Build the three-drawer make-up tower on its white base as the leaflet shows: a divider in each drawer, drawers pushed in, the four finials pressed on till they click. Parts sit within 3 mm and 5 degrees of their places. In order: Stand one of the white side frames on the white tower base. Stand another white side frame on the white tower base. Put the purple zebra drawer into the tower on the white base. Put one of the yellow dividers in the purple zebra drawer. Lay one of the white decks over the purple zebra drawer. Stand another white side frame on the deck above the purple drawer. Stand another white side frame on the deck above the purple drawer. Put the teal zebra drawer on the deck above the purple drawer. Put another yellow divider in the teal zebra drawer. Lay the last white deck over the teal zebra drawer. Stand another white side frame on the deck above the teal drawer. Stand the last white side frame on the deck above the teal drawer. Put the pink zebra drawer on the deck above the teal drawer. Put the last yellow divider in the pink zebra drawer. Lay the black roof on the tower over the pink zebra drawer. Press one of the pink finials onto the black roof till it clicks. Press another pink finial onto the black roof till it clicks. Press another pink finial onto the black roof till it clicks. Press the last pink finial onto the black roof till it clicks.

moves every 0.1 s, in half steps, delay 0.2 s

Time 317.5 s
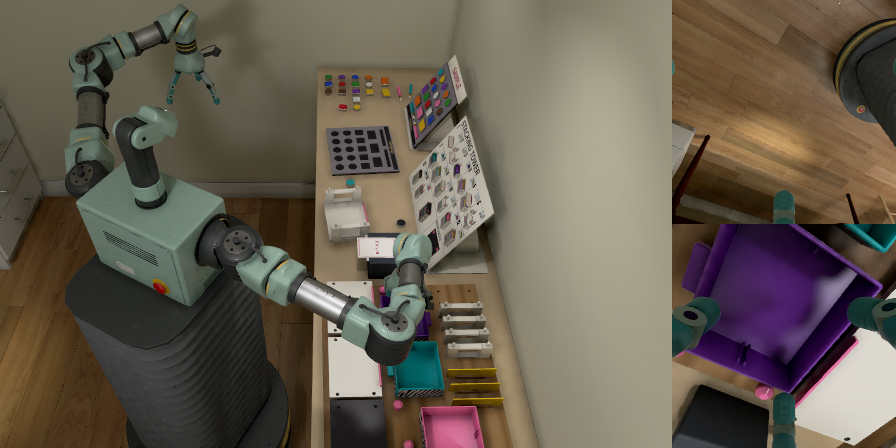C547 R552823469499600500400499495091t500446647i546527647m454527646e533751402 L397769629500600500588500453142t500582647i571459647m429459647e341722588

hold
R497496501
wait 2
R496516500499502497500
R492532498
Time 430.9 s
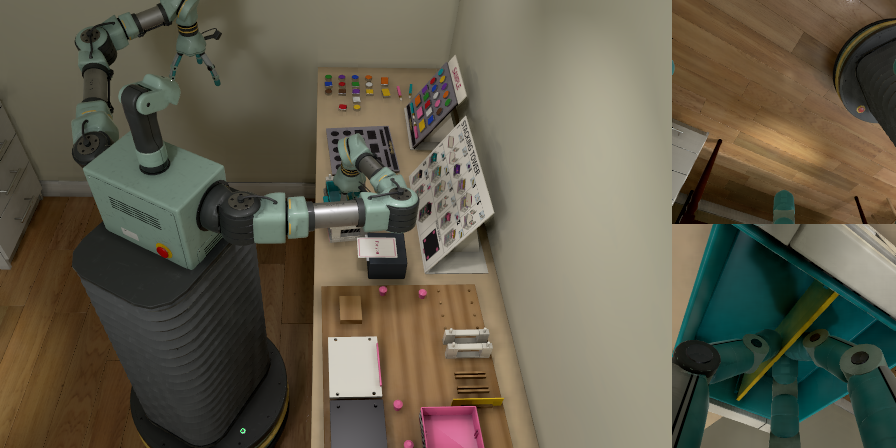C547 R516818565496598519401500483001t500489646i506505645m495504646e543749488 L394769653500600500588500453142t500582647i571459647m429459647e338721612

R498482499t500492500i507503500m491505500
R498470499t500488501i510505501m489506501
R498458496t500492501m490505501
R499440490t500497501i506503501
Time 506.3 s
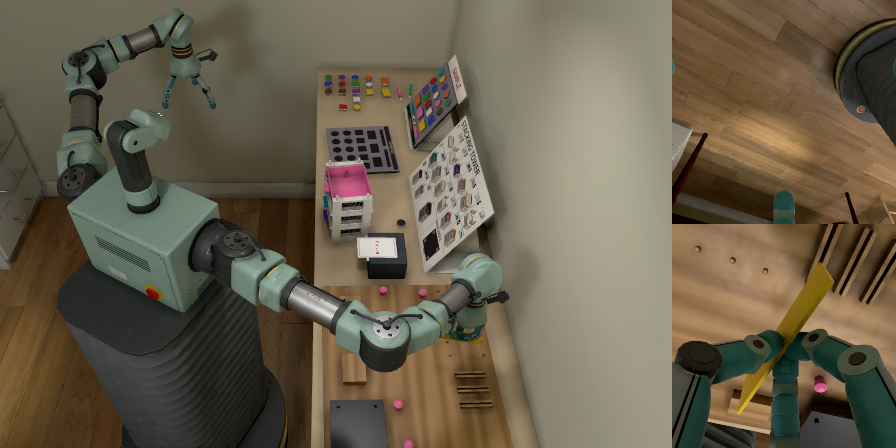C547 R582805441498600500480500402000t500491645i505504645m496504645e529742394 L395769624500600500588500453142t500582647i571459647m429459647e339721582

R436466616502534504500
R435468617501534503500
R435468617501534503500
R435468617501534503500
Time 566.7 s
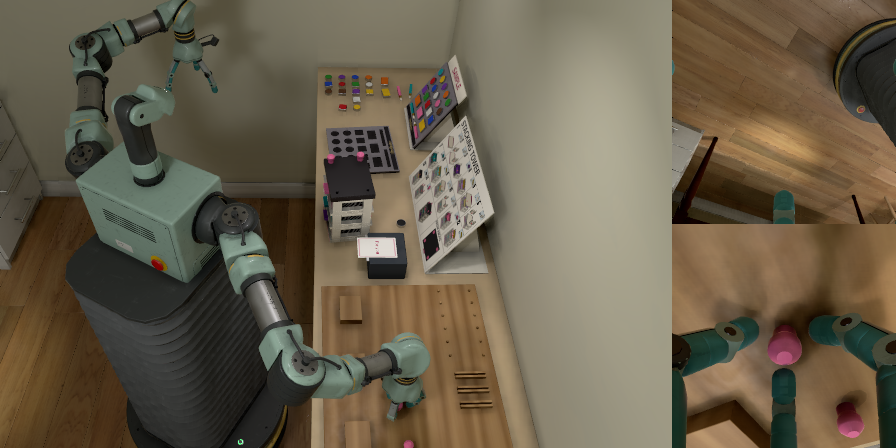C547 R547838409500600500557500418036t500474647i523513647m477513646e488753381 L394769644500600500588500453142t500582647i571459647m429459647e337721603

Rt500509496i488493494m511494495
Rt500519490i476486484m523487485
R498496499t500527483i467481474m532482474
R498486499t500527483i467481473m532482474
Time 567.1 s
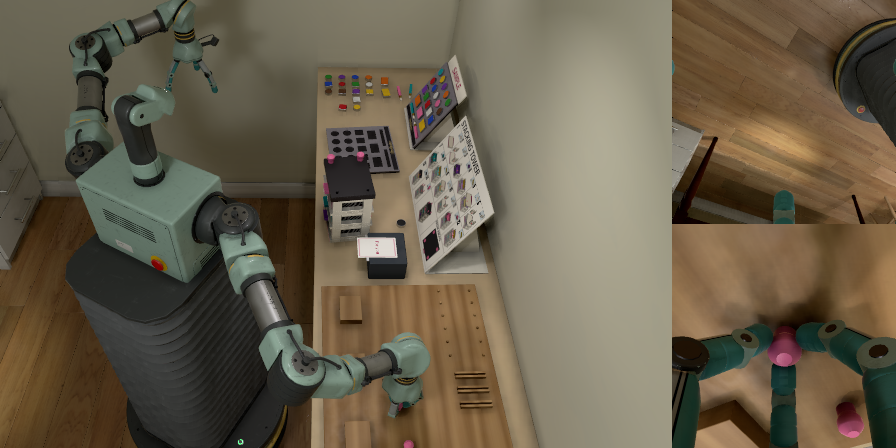C547 R547838409500600500557500418018t500483646i515509646m485508646e488753381 L394769644500600500588500453142t500582647i571459647m429459647e337721603

R498474499
R498458499t500523486i469482476m529484478
R498444499t500518490i475485483m524487484e491474495
R498424499
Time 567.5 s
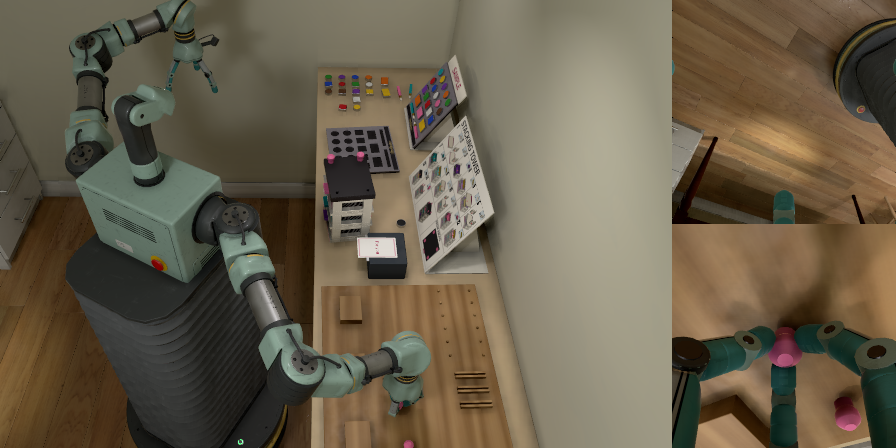C547 R547836409500600500557500418016t500485645i514508646m486508645e488752381 L394769644500600500588500453142t500582647i571459647m429459647e337721603

R497408501
R494410510
R492422523t500520488i473484480m526486482e497462501
R491448536t500523486i470482477m529484479
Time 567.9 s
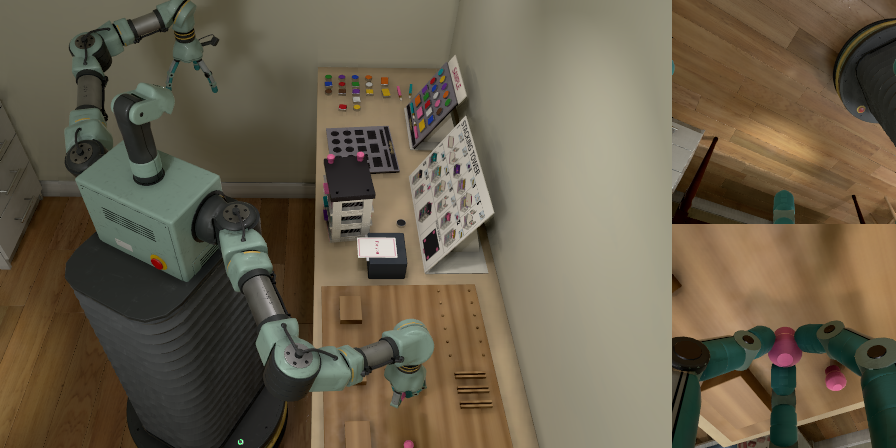C547 R547823409500600500557500418016t500485645i514508646m486508645e486745380 L394769644500600500588500453142t500582647i571459647m429459647e337720603

R491472541t500520488i473484480m526486482
R494484531t500519489i474484482m525486483
Ri475485483m524487484
Ri475485482
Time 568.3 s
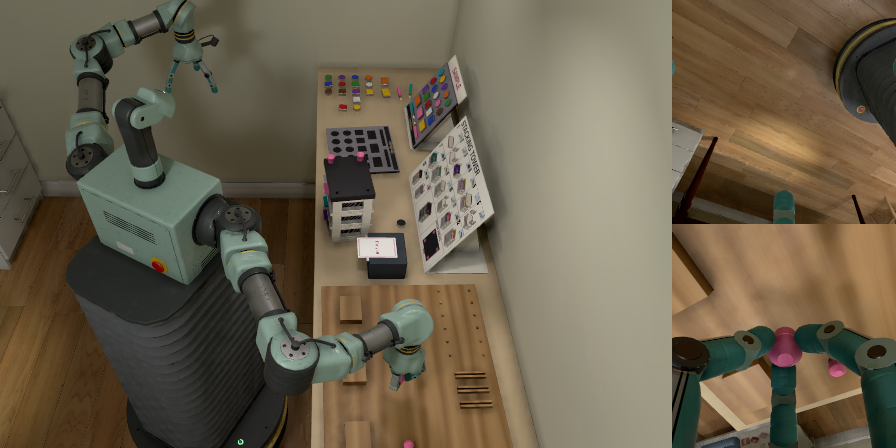C547 R546814415500600500557500418016t500485645i514508646m486508645e486740380 L393769644500600500588500453142t500582647i571459647m429459647e338722602

hold
hold
R495492525
R495484553500502500500
R494474587500504500500
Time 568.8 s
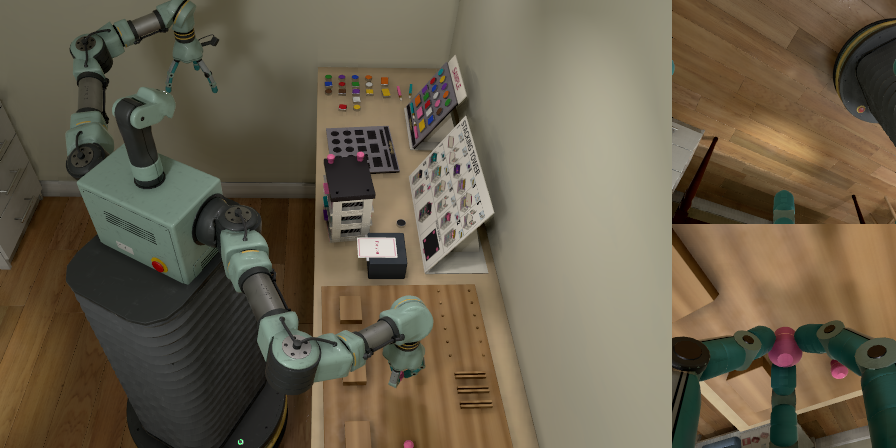C547 R546814416500600500557500418016t500485645i514508646m486508645e487739381 L394769644500600500588500453142t500582647i571459647m429459647e338721602

R495468610e555504525
R492466622501506498500
R493464629
R490464630502506501500
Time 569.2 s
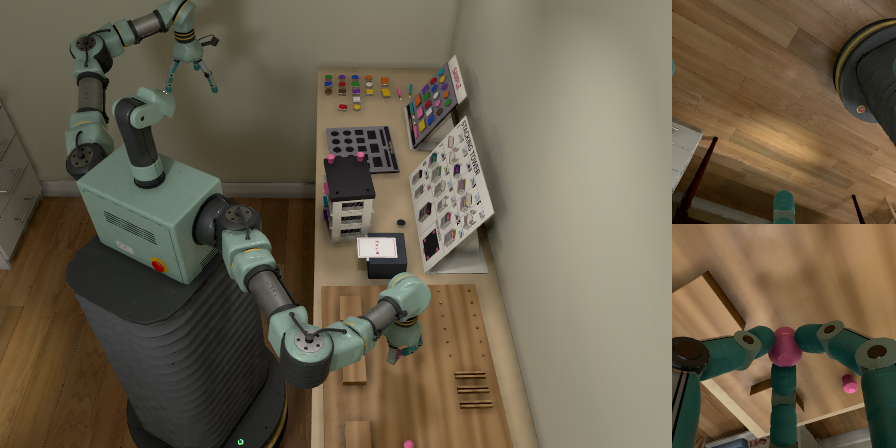C547 R545810432500600500556500417016t500485645i514508646m486508645e493739383 L394769644500600500588500453142t500582647i571459647m429459647e338721602

R490464630502506501500e589510562
R487464631502506501500e591518571
R487466631
R485464630500504500500
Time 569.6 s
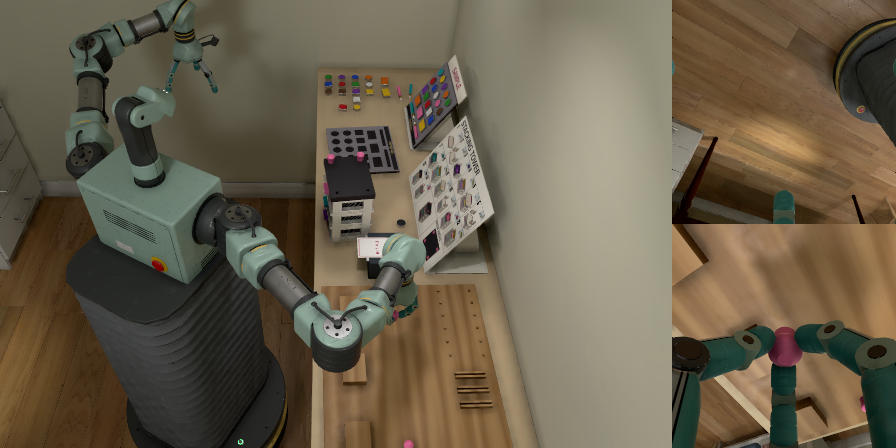C547 R544804455500600500552500415016t500485645i514508646m486508645e507739392 L394769644500600500588500453142t500582647i571459647m429459647e338721603

R485466630500506500500
R483466631501506498500
R483464631503506499500
R481464630503506499500
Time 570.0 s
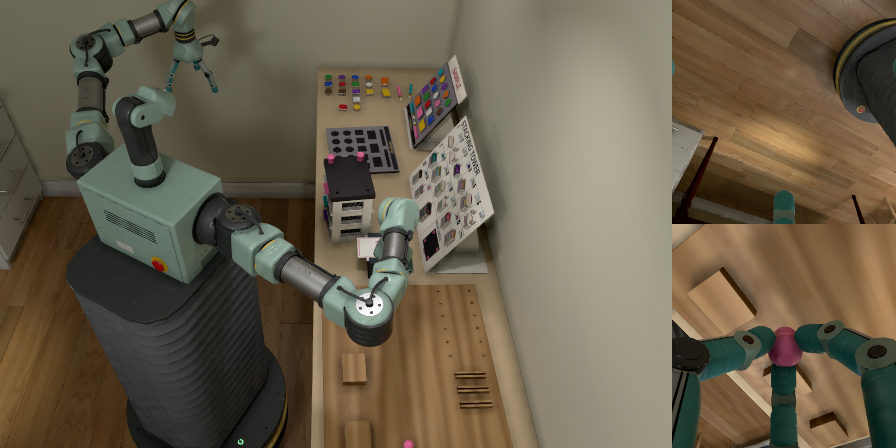C547 R542798478500600500550500413016t500485645i514508646m486508645e523742407 L394769644500600500588500453142t500582647i571459647m429459647e338721602

R481464630502506501500
R479466629500506500500
R478466630
R477466629501504498500
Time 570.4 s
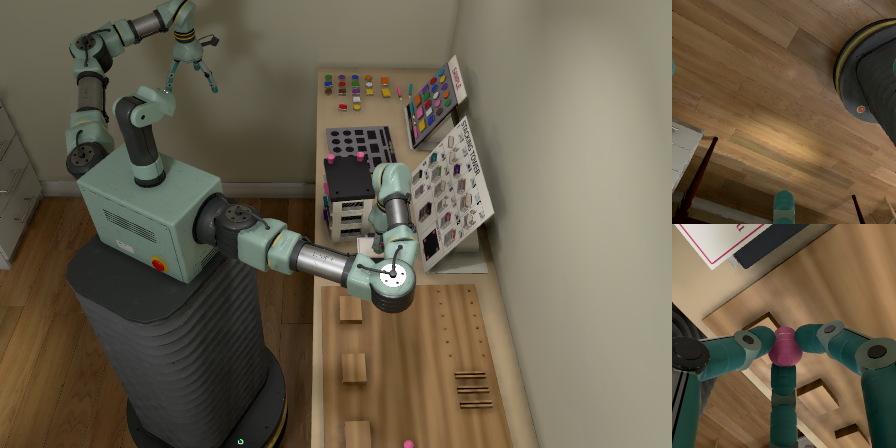C547 R539793501500600501547501412016t500485645i514508646m486508645e536744428 L394769644500600500588500453142t500582647i571459647m429459647e337721602

R477466629501506498500
R475468628
R475470628500506500500
R475474624
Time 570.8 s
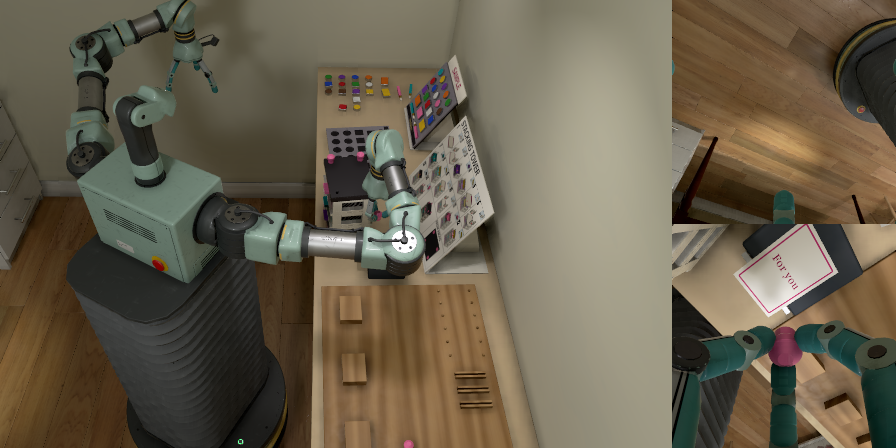C547 R535787525500600501544500410016t500485645i514508646m486508645e543745453 L394769644500600500588500453142t500582647i571459647m429459647e337721602

R477478613503506499500
R480494588
R487508559
R492512530
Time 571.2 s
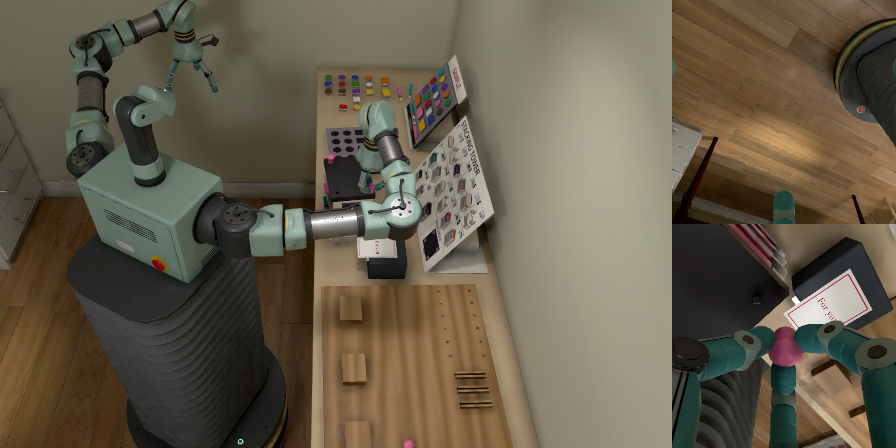C547 R531783546500600501541501409016t500485645i514508646m486508645e543743476 L393769644500600500588500453142t500582647i571459647m429459647e337721602

hold
hold
hold
Ri475484482m525488484
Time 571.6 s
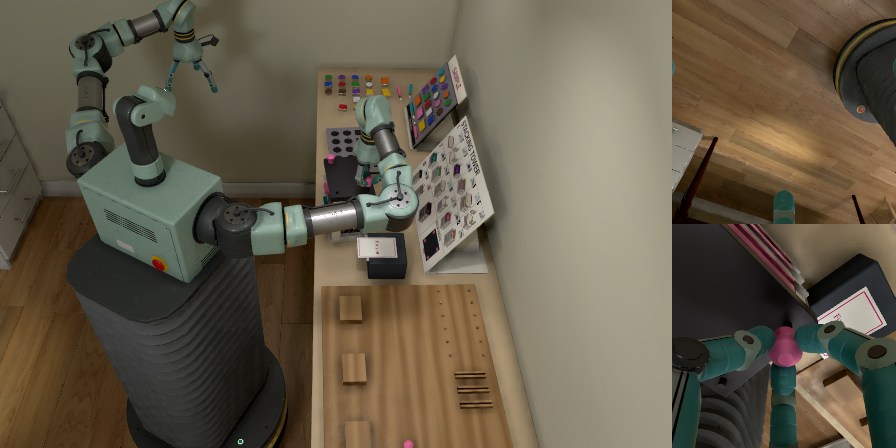C547 R530785552501600501540501408016t500485645i514508646m486508645e541744484 L393769644500600500588500453142t500582647i571459647m429459647e337721602

R499498497
R499506497498502499500
R500512496496502500500
R500516496
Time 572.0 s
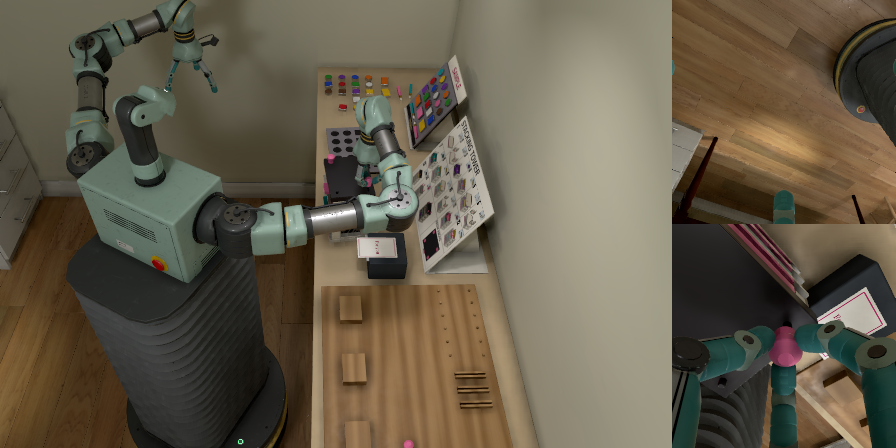C547 R530785552501600502540501408016t500485645i515508646m486508645e541744484 L393769644500600500588500453142t500582647i571459647m429459647e337721602

R499514497
R499512497
R498508499
R499504497
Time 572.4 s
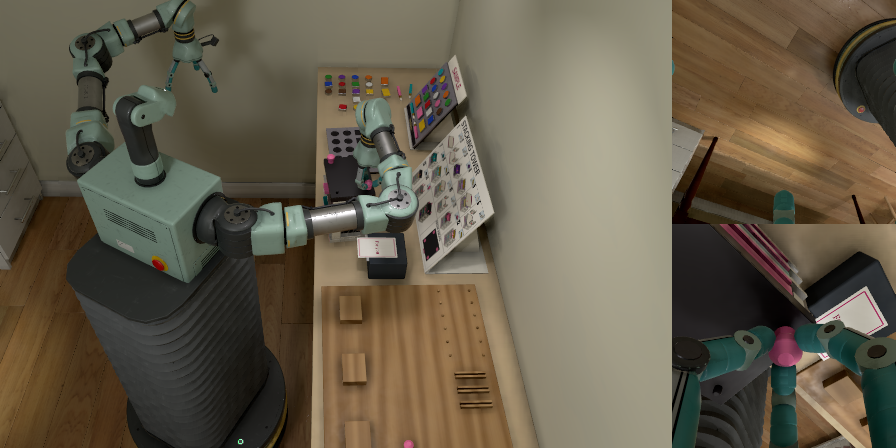C547 R530788552501600500540499408016t500485645i515508646m486508645e541745484 L393769644500600500588500453142t500582647i571459647m429459647e337721602

hold
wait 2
R498504499
R498508499
R498512499
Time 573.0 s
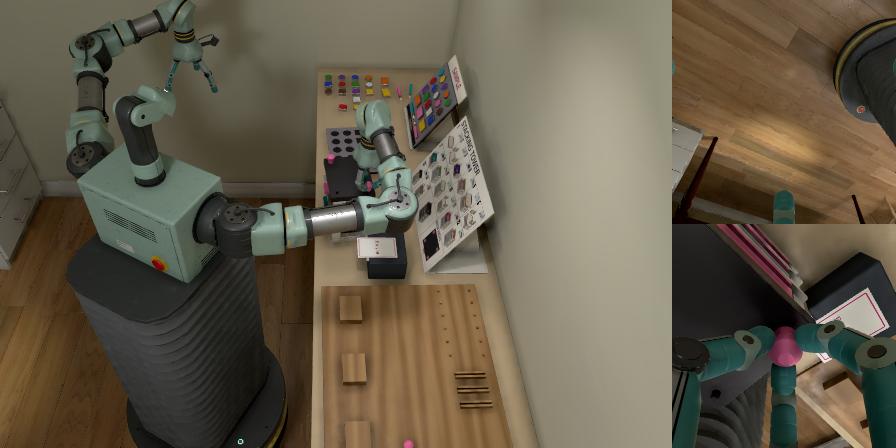C547 R530789552501600500540499408016t500485645i515508646m486508645e541746484 L393769644500600500588500453142t500582647i571459647m429459647e337721602

R498512499501500498500
Rt500521487i471482478m528486480
Rt500524485i468480474m531484477
R499504497t500527482i465478469m534482472
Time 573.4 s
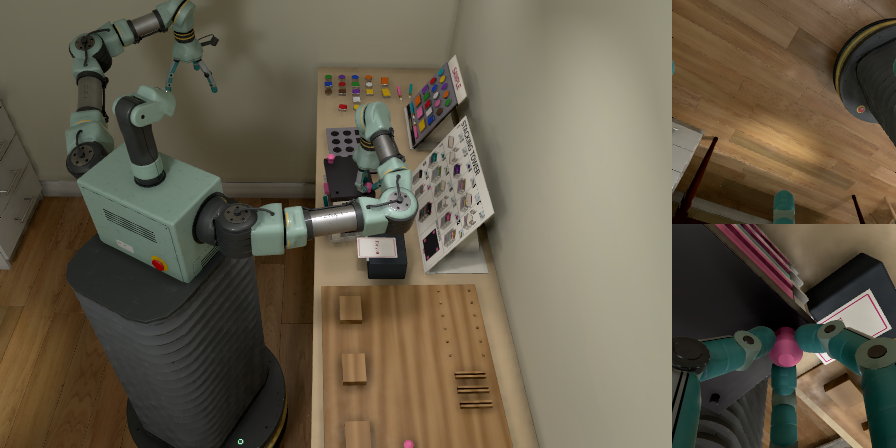C547 R530790552501600500539500408016t500485645i515508646m486508645e541747484 L393769644500600500588500453142t500582647i571459647m429459647e337721602

R499498497
R499492497
R499488497
R499486497
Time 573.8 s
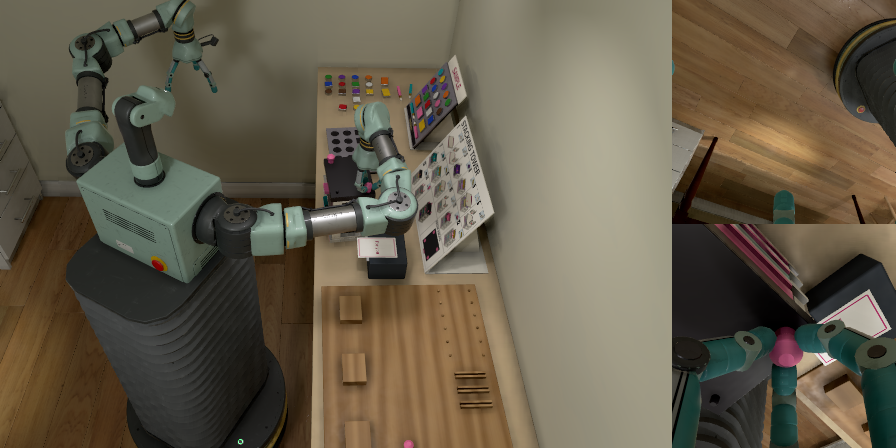C547 R530790552501600500539499408015t500486645i515508646m487508645e541747484 L393769644500600500588500453142t500582647i571459647m429459647e337721602

hold
L498496496
hold
hold
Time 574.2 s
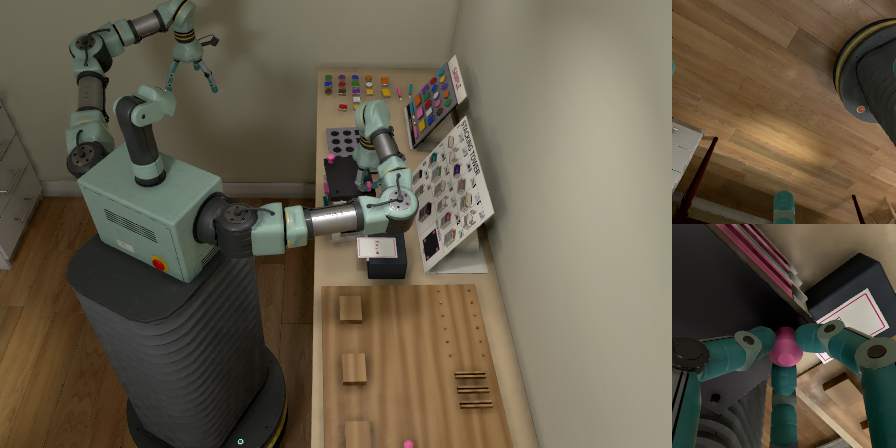C547 R530789552501600500539499408015t500485645i515508646m487508645e541746484 L393769644500600500588500453142t500582647i571459647m429459647e337721602

R498502499
R498506499
R498506499
R499504497
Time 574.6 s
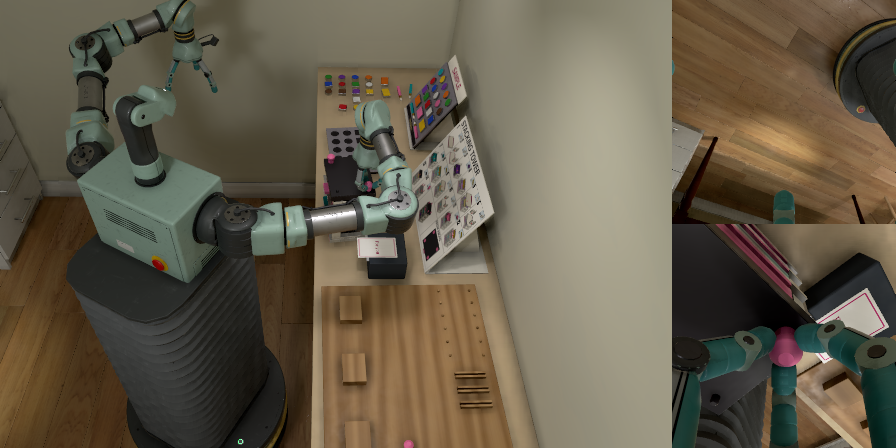C547 R530789552501600500539499408015t500485645i515508646m487508645e541746484 L393769644500600500588500453142t500582647i571459647m429459647e337721602

hold
hold
R499498497t500521488i472483479m527486481
Rt500507497i489493495m510495495
R499496497t500499500i501500500m499500500
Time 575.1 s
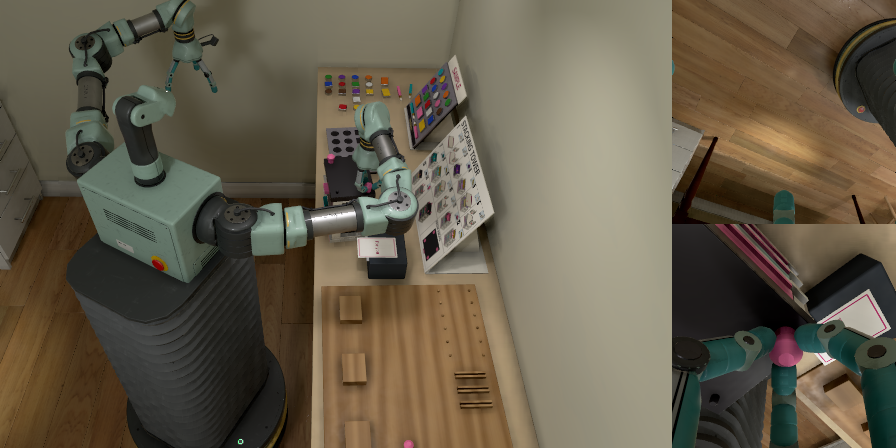C547 R530790552501600500539499408015t500485645i515508646m486508645e541747484 L393769644500600500588500453142t500582647i571459647m429459647e337721602

R498494499t500498500i502501500m498501500
R498490499t500497500i502501500m498502500
R498480499t500497500i503502500m497502500
R499466497t500491500i507504500m493505500
R501452491m493504501
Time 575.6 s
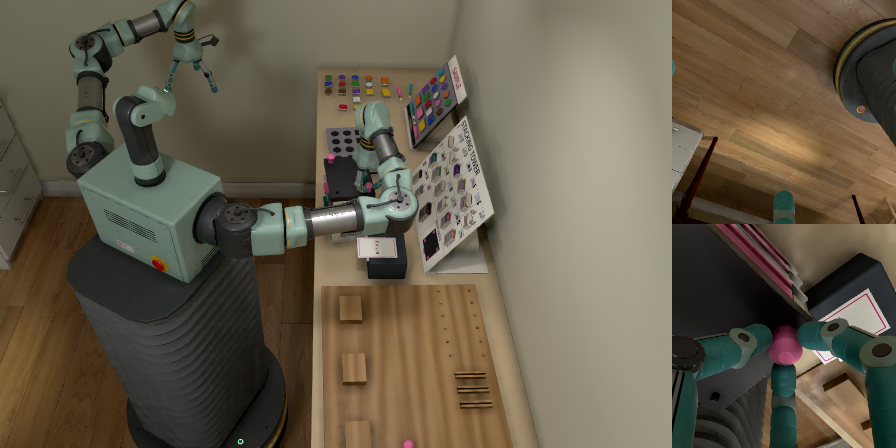C547 R530790552501600500539499408022t500482646i517509646m484509645e541746484 L393769644500600500588500453142t500582647i571459647m429459647e337721602

R502446473t500493501i505503500
R506448450
R512468419500502500500i501501500
R517490394m499501500
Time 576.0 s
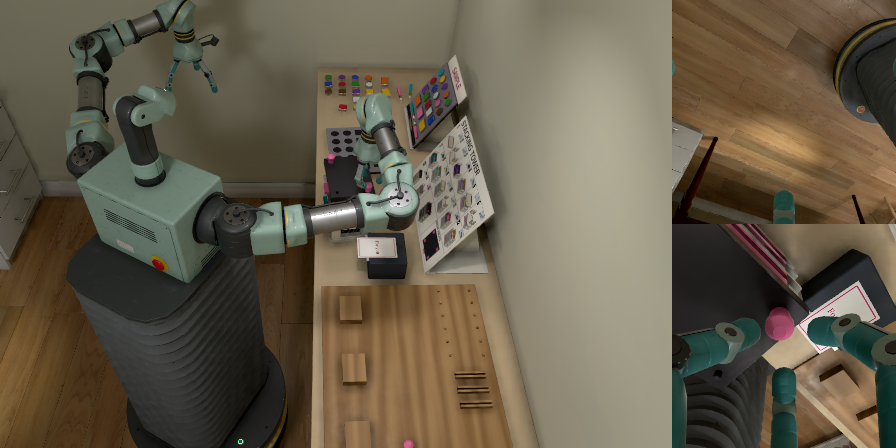C547 R531782550501600500539499408037t500473646i524513646m477513646e541742483 L393769644500600500588500453142t500582647i571459647m429459647e337721602

R520508376
R520518369
R520524369
R519526370499502502500
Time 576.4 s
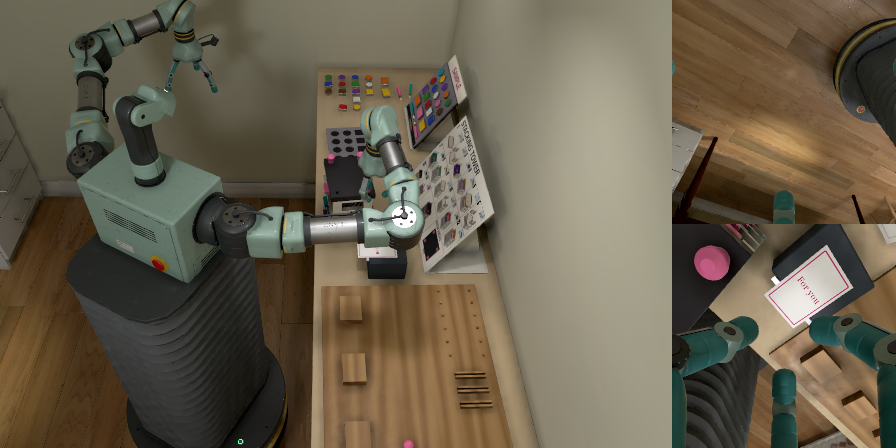C547 R534780531502600500539500408039t500472647i524514647m476514646e543741467 L393769644500600500588500453142t500582647i571459647m429459647e337721602

R518528372
R516528371
R516528371
R516528371
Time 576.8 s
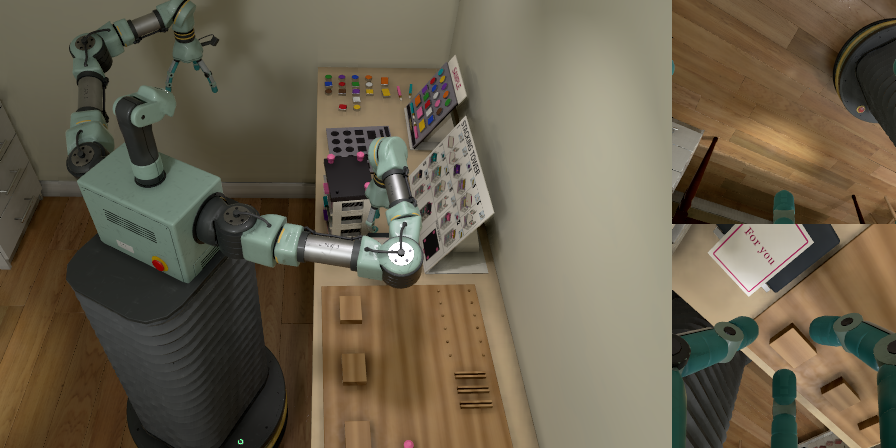C547 R538786509501600500538500407040t500472647i524514647m476514646e541743443 L394769644500600500588500453142t500582647i571459647m429459647e337721602

R516528371498502499500
R515528370e433502388
R515528370500502500500e426502395
R515528370e420502401
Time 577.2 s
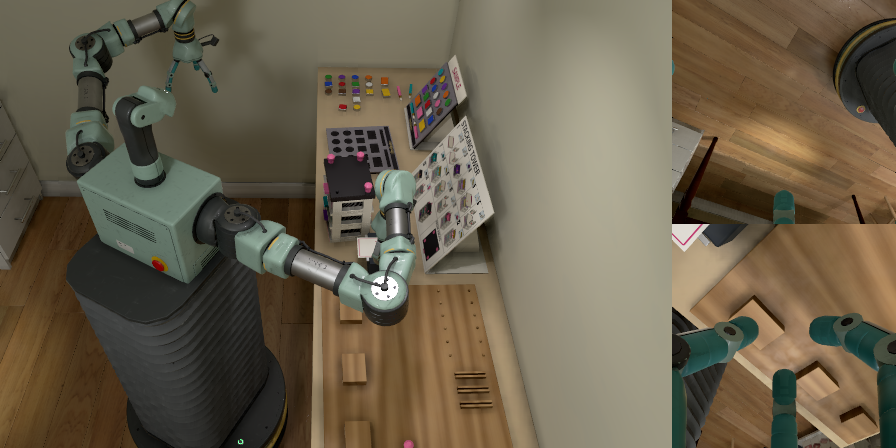C547 R541791486501600500537500407040t500472647i524514647m476514646e531743420 L394769644500600500588500453142t500582647i571459647m429459647e337721602

R514526372500502500500e418500409
R514526372
R512528371
R513528369
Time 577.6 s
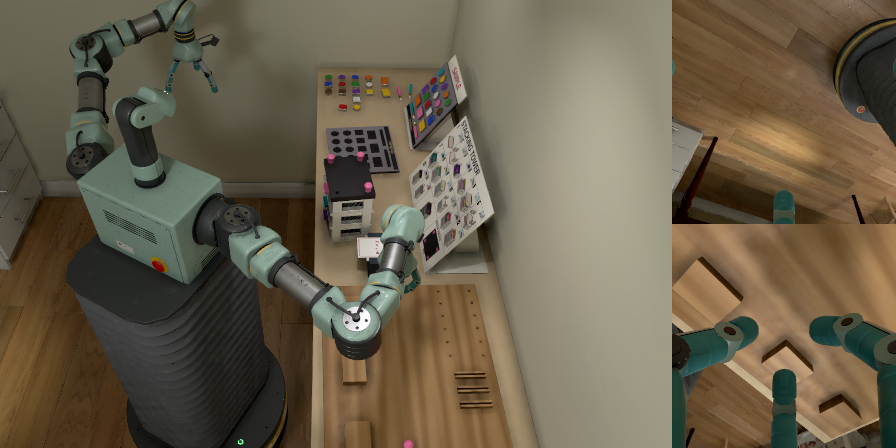C547 R544796463501600500536500407040t500472647i524514647m476514646e517744401 L394769644500600500588500453142t500582647i571459647m429459647e337721602

R513528369500502500500e422500446
R512528371e426502453
R512528371e432504461
R510528370e439498470
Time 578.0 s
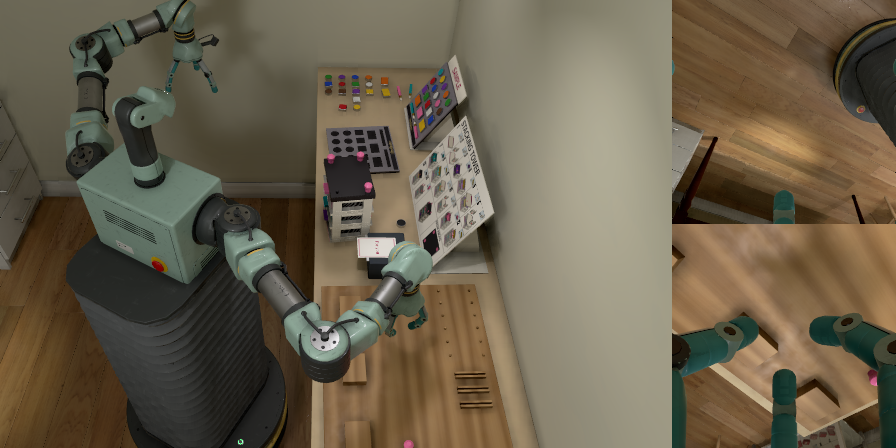C547 R547802440501600500536500407040t500472647i524514647m476514646e502743388 L393769644500600500588500453142t500582647i571459647m429459647e338721602

R510530370e448500475
R509528372497502501500e456504480
R509526372
R509532372
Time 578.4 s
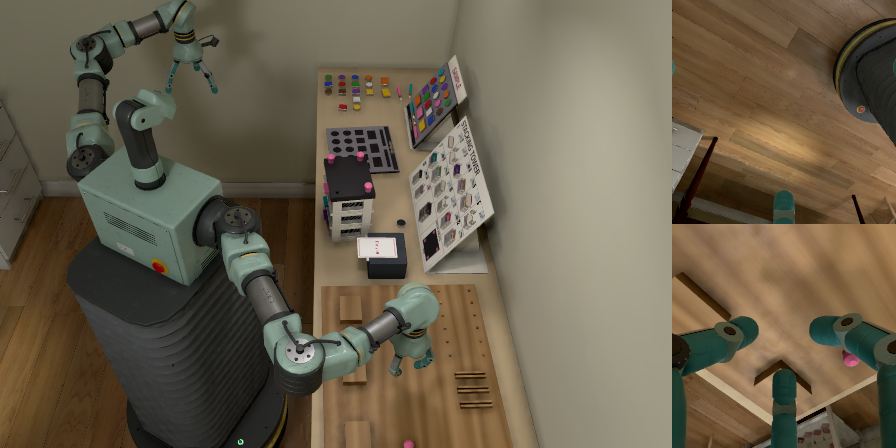C547 R549808417500600500535500406040t500472647i524514647m476514646e490743382 L393769644500600500588500453142t500582647i571459647m429459647e338722602

R508534373500502500500
R509536380e487520495
R505550404
R502566432
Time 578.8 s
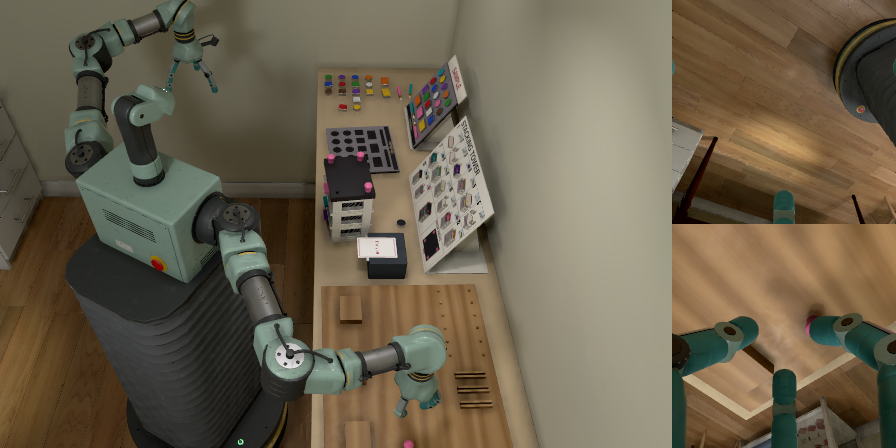C547 R551814395500600500534500406040t500472647i524514647m476514646e484744379 L394769644500600500588500453142t500582647i571459647m429459647e338721603

R500568463
R500560484
R499538497
hold
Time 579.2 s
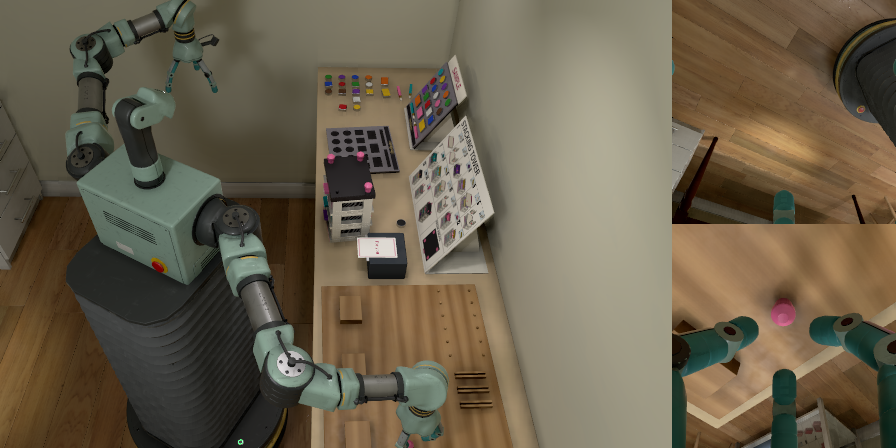C547 R552825383500600500534501406040t500472647i524514647m476514646e484750379 L394769644500600500588500453142t500582647i571459647m429459647e338721602

hold
hold
R494514499
R494530499e495526501
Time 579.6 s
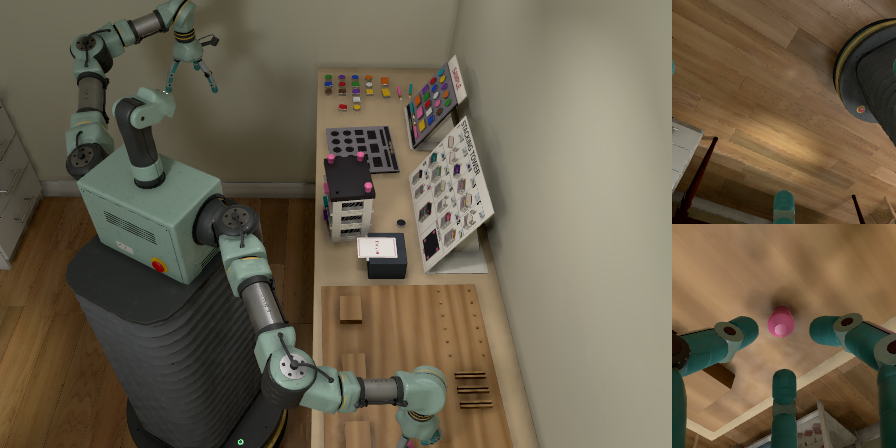C547 R552829383500600500534500406040t500472647i524514647m476514646e484753380 L394769644500600500588500453142t500582647i571459647m429459647e338721602

R493538500
R496534500501500498500
R496528500
R497524498
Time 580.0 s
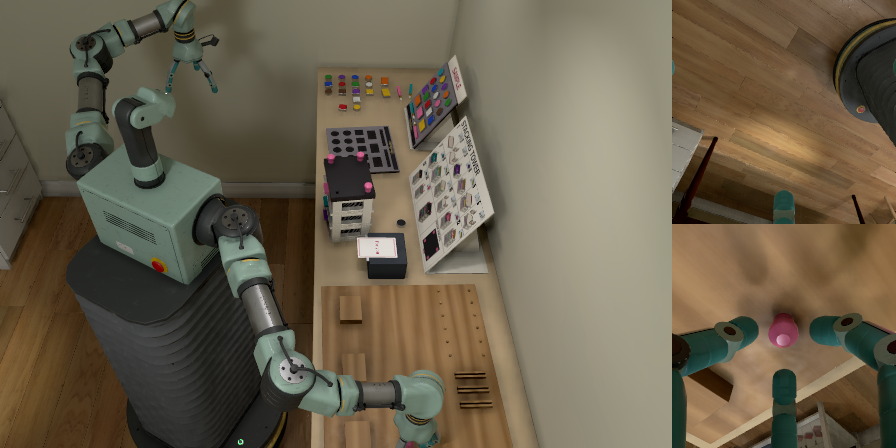C547 R552834384500600500534500406040t500472647i524514647m476514646e484756380 L394769644500600500588500453142t500582647i571459647m429459647e338721602

R497516501
hold
hold
hold
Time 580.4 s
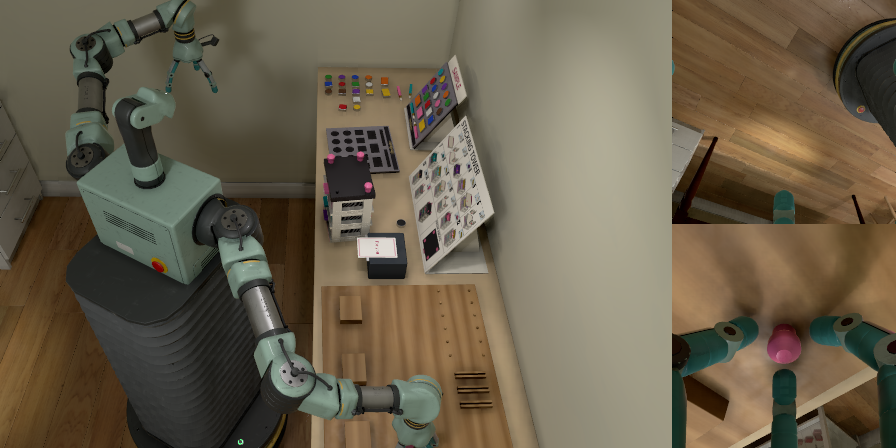C547 R552838383500600500534500406040t500472647i524514647m476514646e484759380 L394769644500600500588500453142t500582647i571459647m429459647e338721602

Rt500504500i496498500m503498500
Rt500512500i490494500m510494500
Rt500512500i490494500
Rt500505500i493496500
Rt500509496i489494495m510494495
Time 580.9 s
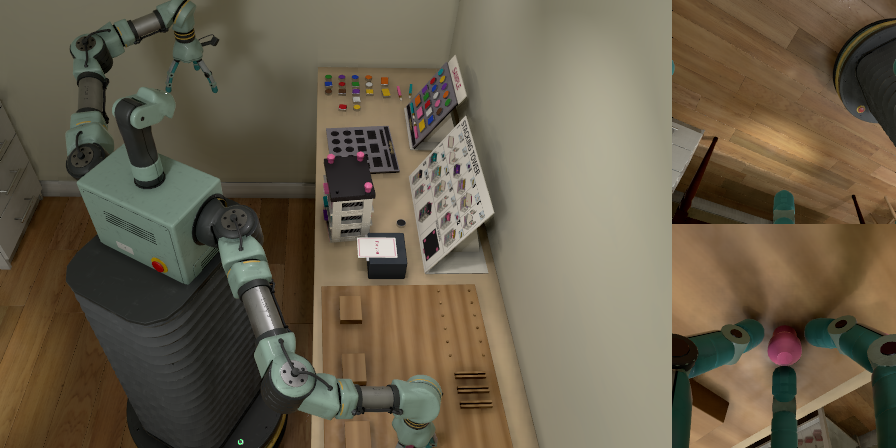C547 R552838384500600500534500406027t500479647i519511647m481511647e484759380 L394769644500600500588500453142t500582647i571459647m429459647e338721602

Rt500518491i478487486m521488487
R497496498t500525485i470483477m529484478
R497486498i471483478m528484479
R498474499t500522487m527484480
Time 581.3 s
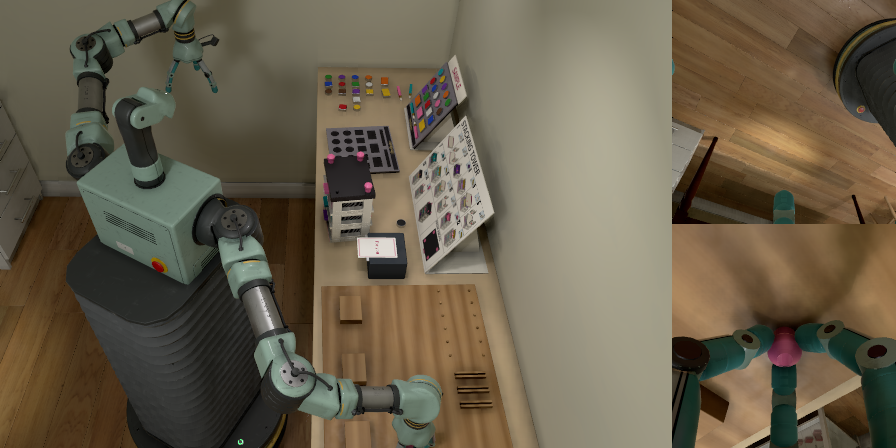C547 R552838384500600500534500406017t500484646i515508646m486508646e484759380 L394769644500600500588500453142t500582647i571459647m429459647e338721602

R498458499
R498444499t500522487i471483478m527484480e496470495
R498422499e492456493
R497406501e492448493
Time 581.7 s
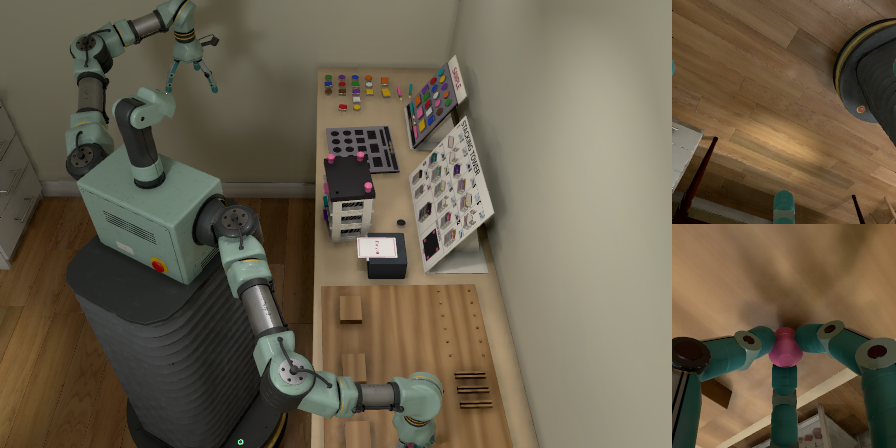C547 R552834384500600500534500406016t500485645i515508646m486508645e484757380 L394769644500600500588500453142t500582647i571459647m429459647e338721602

R496408511
R493420524t500525484i468481474m530482476
R491448536i467481473m531482475
R489470540
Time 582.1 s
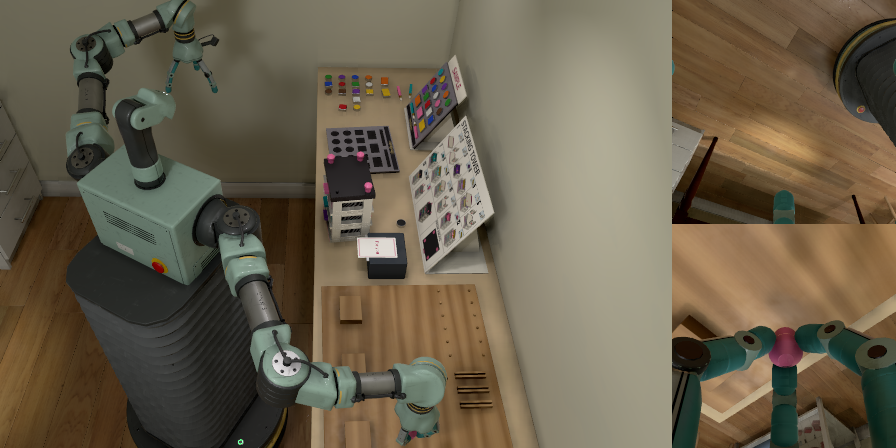C547 R551819385501600500534500406016t500485645i515508646m486508645e482748379 L394769644500600500588500453142t500582647i571459647m429459647e338722602

R492488530
hold
hold
Rt500525484i467480472m531481474
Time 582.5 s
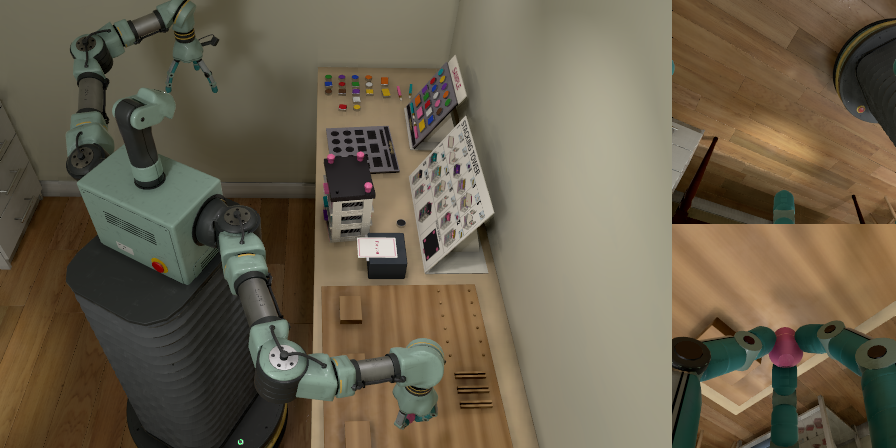C547 R550814391501600500534500406016t500485645i514509646m486508645e481744378 L394769644500600500588500453142t500582647i571459647m429459647e338721602

hold
R498496503
R498490527
R499484555e510500503
R498476589e521500507
R498472612500498500500e534500513
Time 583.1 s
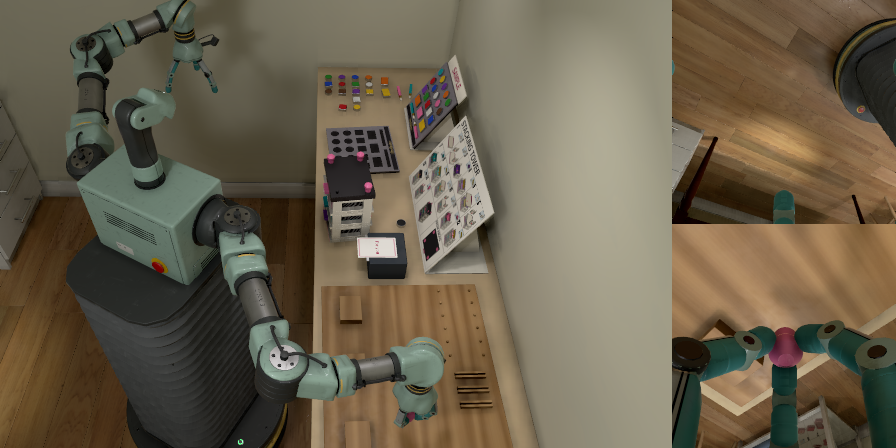C547 R550814392500600500534500406016t500485645i514508646m486508645e482744378 L394769644500600500588500453142t500582647i571459647m429459647e338721602

R498470628e543494518
R498468632e554496522
R494468635500498500500e559500527
R491464636e568496534
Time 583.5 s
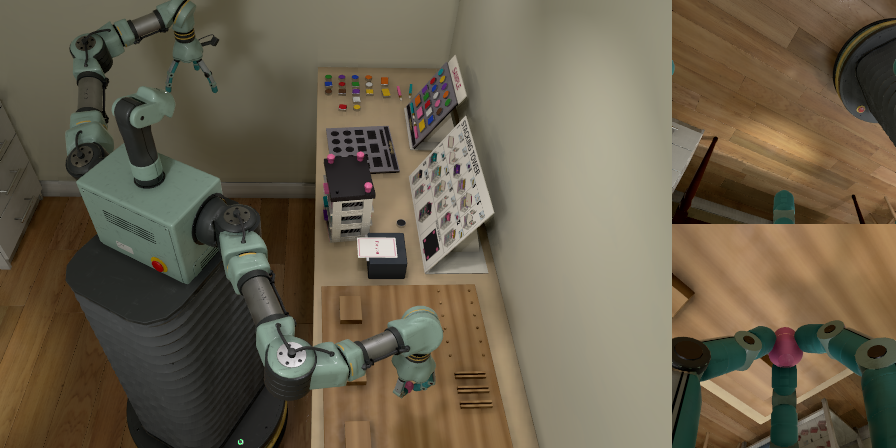C547 R550809410501600500535500406016t500485645i514508646m486508645e487743380 L394769644500600500588500453142t500582647i571459647m429459647e338721602

R485470634e570504538
R483470635501498498500
R479468633
R476468634t500526483i466479471m532482474
